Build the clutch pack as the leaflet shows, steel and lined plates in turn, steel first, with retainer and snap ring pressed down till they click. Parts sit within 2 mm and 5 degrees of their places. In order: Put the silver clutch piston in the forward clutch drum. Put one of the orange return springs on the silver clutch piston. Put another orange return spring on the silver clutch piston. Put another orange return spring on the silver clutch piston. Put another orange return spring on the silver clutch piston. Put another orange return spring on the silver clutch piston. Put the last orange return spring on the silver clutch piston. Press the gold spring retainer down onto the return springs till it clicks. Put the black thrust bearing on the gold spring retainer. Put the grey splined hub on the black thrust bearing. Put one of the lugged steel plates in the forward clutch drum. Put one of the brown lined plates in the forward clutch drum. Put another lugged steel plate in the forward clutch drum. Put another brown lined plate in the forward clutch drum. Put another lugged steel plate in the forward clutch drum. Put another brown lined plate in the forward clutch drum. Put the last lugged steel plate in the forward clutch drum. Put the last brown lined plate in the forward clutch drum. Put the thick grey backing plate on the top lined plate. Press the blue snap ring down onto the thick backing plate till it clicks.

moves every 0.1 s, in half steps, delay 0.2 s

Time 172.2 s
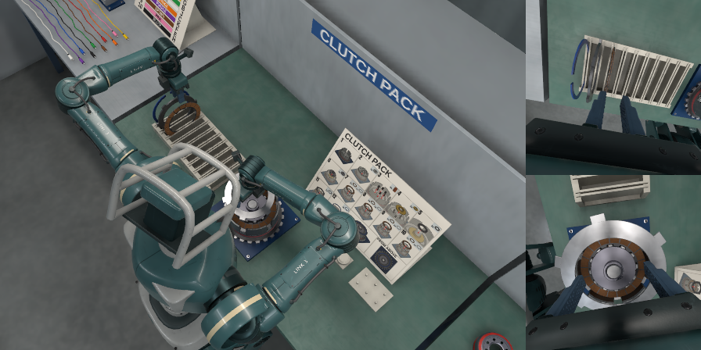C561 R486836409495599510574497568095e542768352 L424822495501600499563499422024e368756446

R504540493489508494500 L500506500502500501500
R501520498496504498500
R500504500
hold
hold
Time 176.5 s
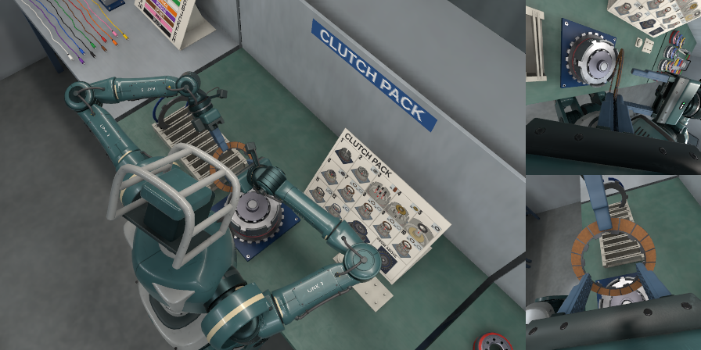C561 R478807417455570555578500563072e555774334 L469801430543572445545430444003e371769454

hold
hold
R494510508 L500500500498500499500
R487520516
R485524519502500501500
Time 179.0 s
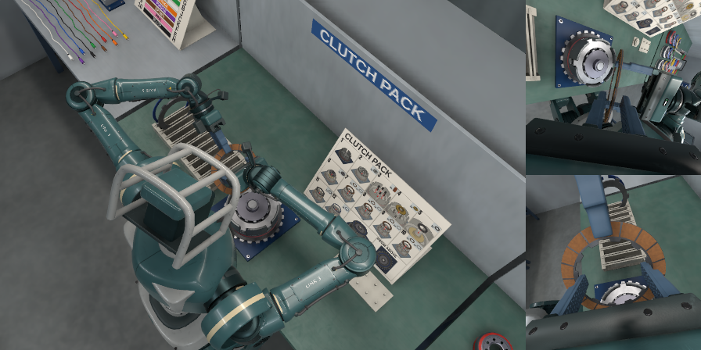C561 R474813421455570555578500563086e553777339 L469801430544571445545429445024e371768453

L480468526
R504504497496500498500 L464468549505500503500
R509516491488500492500 L448488570513502509500
R515528485481500485500 L440510586519502515500
R516536481476500481500 L436524593524500519500
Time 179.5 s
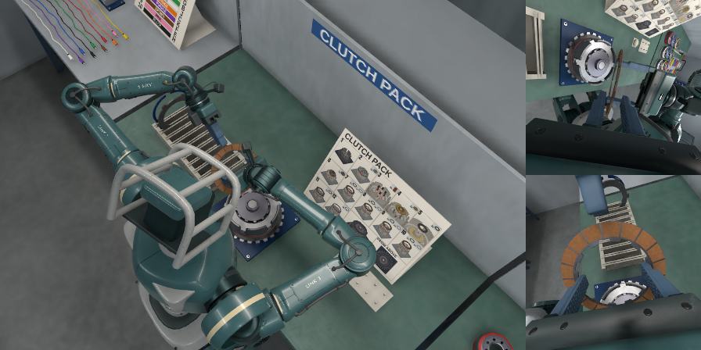C561 R475813421456572554578500563086e553776339 L464796437543573447546432443024e367764449

R518540478473500477500 L435530595525500522500
R521540477473500477500 L433532594525500522500
R521540477473500477500 L433534594526500520500
R521540477472500476500 L433532594526500520500
R521538477471500478500 L434532597525500522500
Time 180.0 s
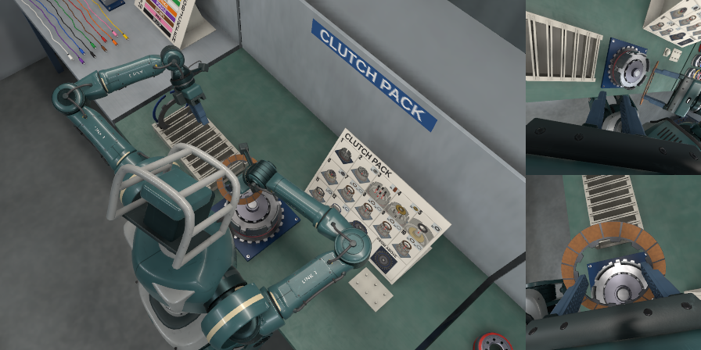C561 R480823416471589536578500563086e549771344 L447802461530588463555453431024e365759444

R523538478471500478500 L434532597527500523500
R520542479473500477500 L434532597527500521500
R518546478473500477500 L433530596527500521500
R516552481477500479500 L436534593526500520500
R511554488481500484500 L442546587524500519500
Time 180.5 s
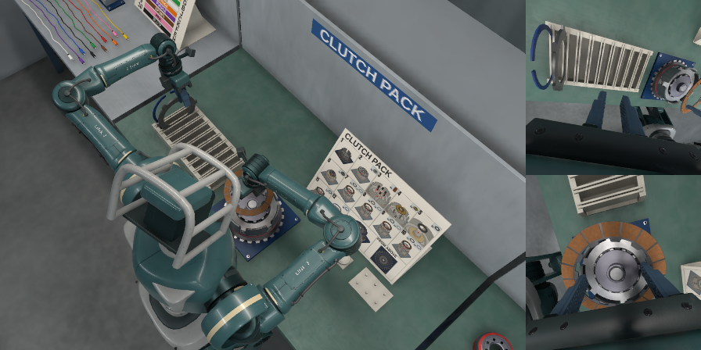C561 R485835410490599512578500563086e542769352 L430810486513598484562480424024e366757445

R505544494488500492500 L454558566519500516500
R501520498495500497500 L474564538
L490552515505502503500
R500498500 L498526504
L500506500502500501500
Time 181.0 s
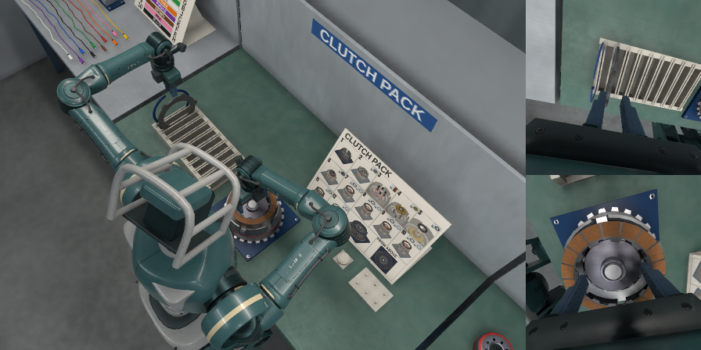C561 R487845408500600500578500563086e539771356 L418823502501600499563498422024e368759447

hold
L500500500
R500506500 L500510500
R498518499 L501530503
R498528499 L501544503
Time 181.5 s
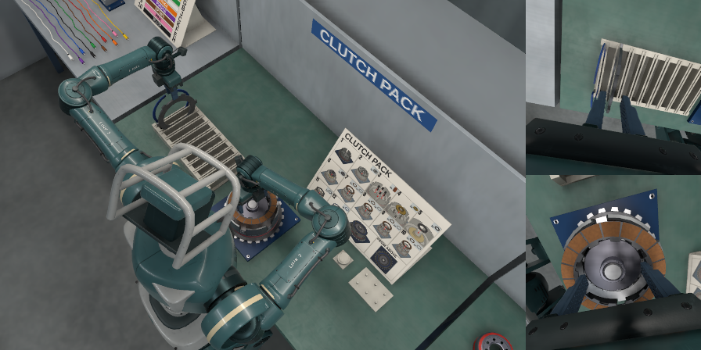C561 R487845408500600500578500563086e539771356 L418825502500600500563500422024e368759447

R498526499502500501500 L500548500
R500518500 L500536500
L500516500
hold
hold
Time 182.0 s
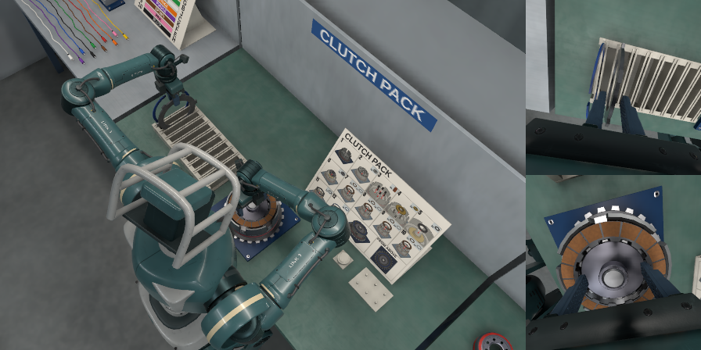C561 R487850408500600501578500563086e539774357 L418835503500600499563500422024e369761449

R498498499500500500490 L500498500500500500476
R498498499500500500490
R500498500500500500491 L500500500
R500500500
hold
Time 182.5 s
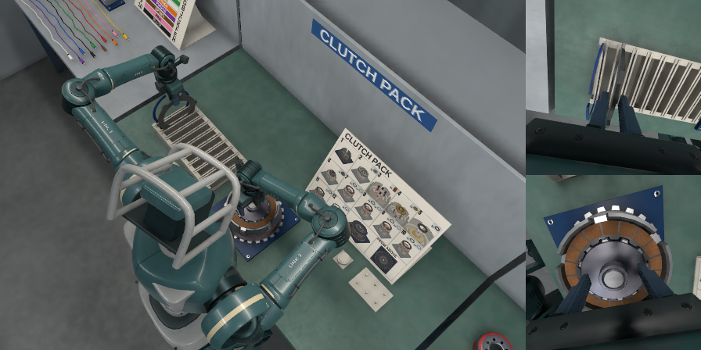C561 R487850408500600501578500563072e539774357 L418835503500600500563500422009e369761449

hold
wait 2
R499470502 L500472500
R498440504504496502500 L500440500
R496426507513490505500 L500408500
R493432510524484510500e521468468 L505396496
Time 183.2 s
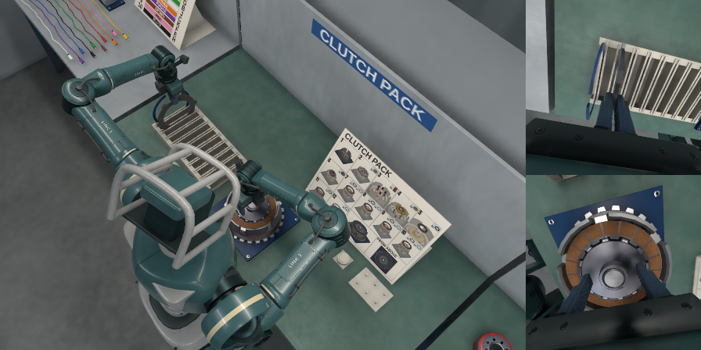C561 R487846408499600501578500563071e539771356 L418832503500600499563499422006e369760448

R488442514529480513500 L520406474496500495500
R487450516529480513500 L536426449489500490500
R487454516529480513500 L553454424483500485500
R486454513529480513500 L562474410480500483500
R486454513529480513500 L567486404475500483500
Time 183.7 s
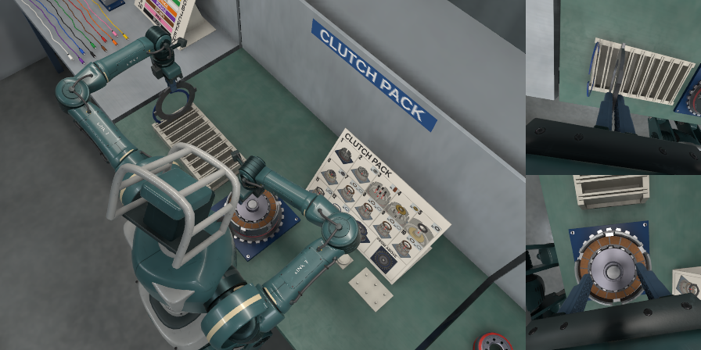C561 R484830411488597522567491573071e545767347 L423810495505600494563492422006e367755445

R486454513529480513500 L568488403475500483500
R485454515528480515500 L568488403476500481500
R486454513528480515500 L567488402476500481500
R486452513529480513500 L566486403476500481500
R487454511529480513500 L567486404476500481500
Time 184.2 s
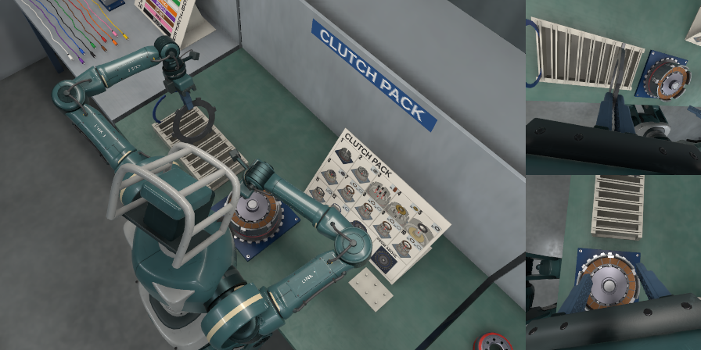C561 R481818415471586543555478581071e552770339 L441806470521594474559467427006e366758445

R488460510526482511500 L567486404476500481500
R492470507520486510500 L567486404474498480500e505534521
R495482504511492506500 L567484404474500480500e510536525
L566484408476500481500e517534529
L555486420479500485500e519530528
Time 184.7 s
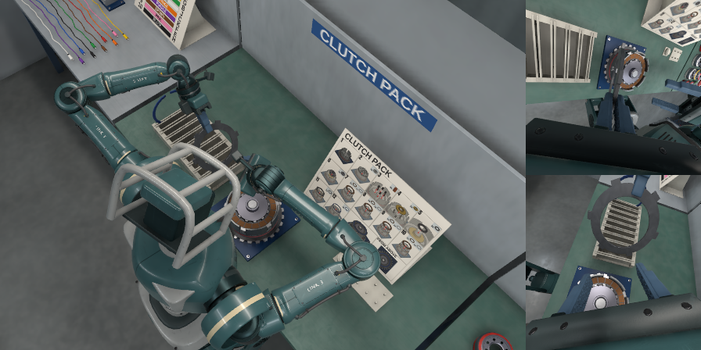C561 R478808417456571555545465582071e555775334 L458803445536582456552443436006e367764449

L544488437482500486500e517530524
L526492464489500490500e511520514
hold
hold
L502498501496500498500
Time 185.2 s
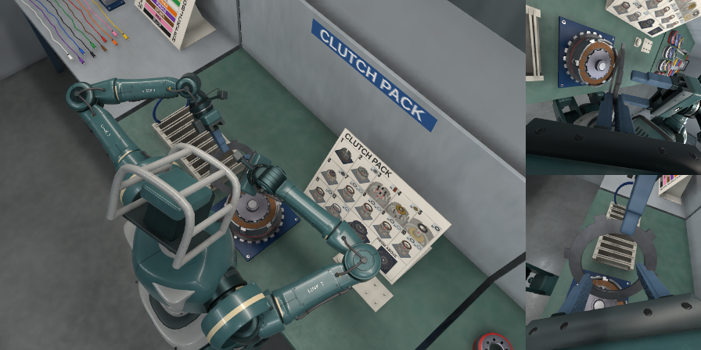C561 R478807418455571555545465582071e555775334 L469801430544572446545430444006e370769454

hold
R497502501
R492510507
R485522515
R484526519501498503500
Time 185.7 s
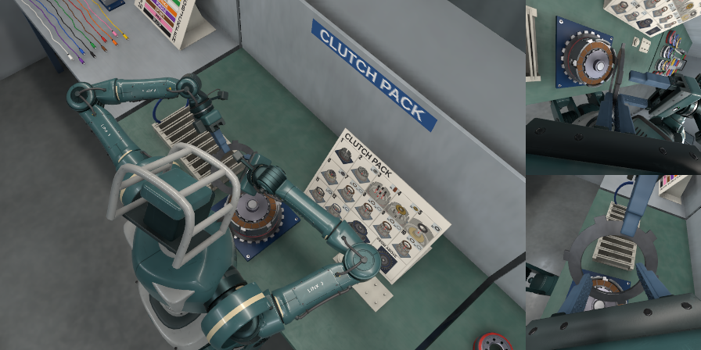C561 R477808418455571555545465582071e555775335 L469801430544571445545430445006e370770454

R485524517
R492516512
hold
hold
hold
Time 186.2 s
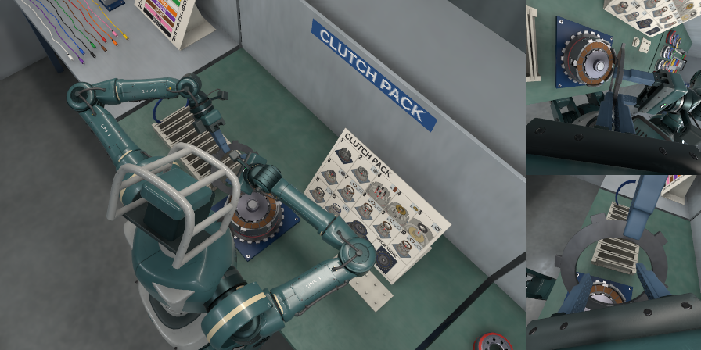C561 R474813422454570555545465582071e553779339 L469801430544571445545430445006e370770454

R501498498500500500526
hold
hold
hold
hold
hold
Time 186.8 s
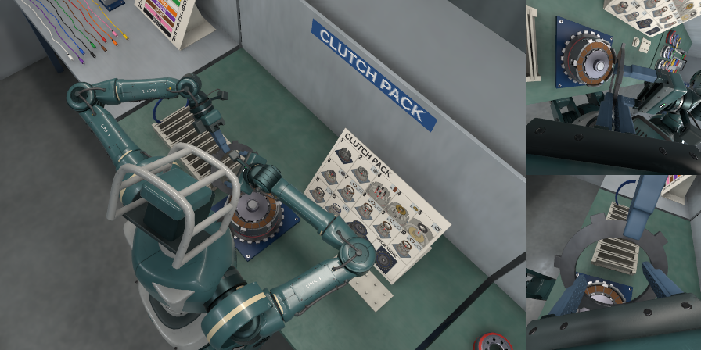C561 R474813422454570555545465582094e553778339 L469801430544571445545430445006e370770454

hold
hold
L500498500500500500518
hold
L500500500
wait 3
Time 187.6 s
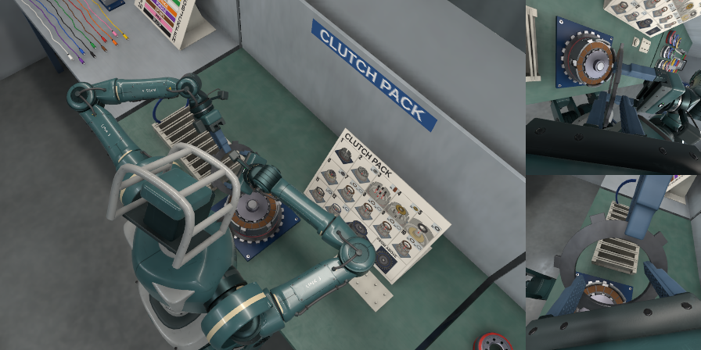C561 R474813422454570554545465583095e553779339 L469801430544571445545430445024e371770454

L494490508
L482470522
R502502496496504498500 L464466544504500502500
R506512492489508494500 L446484565510500507500
R513522489482512491500 L435506579516500513500
R516530486476516490500 L432520584520500517500
